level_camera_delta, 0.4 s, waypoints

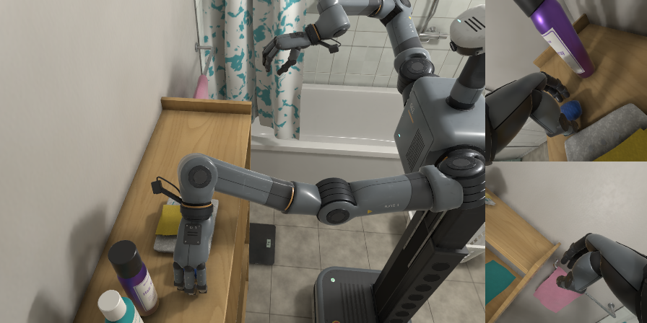R 98 589 992, -42 91 -4, -91 -42 -8, 25, tips 17 26 124, 25 67 124, 6 68 124, -14 68 121. L -112 702 365, 2 100 0, 8 0 100, 53, tips 17 -12 124, 27 -81 125, 6 -82 124, -16 -82 121. Camera 724, 0 71 70, 100 0 0

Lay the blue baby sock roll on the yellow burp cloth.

R500500500t500499500i500500500m500500500r500500500 L500502500500500500498t500497500i500501500m500500500r500503500
